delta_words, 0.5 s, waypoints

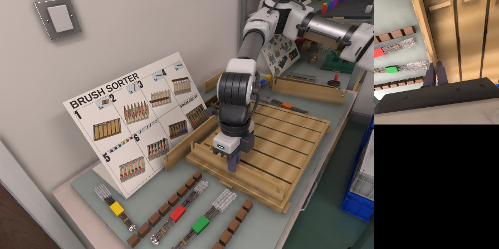R 79 430 401, 0 100 -1, 66 0 75, 6. Base. Camera 1308, -6 58 81, 99 10 0

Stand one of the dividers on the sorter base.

R up 2 tipaway 0 open 1 B500500500
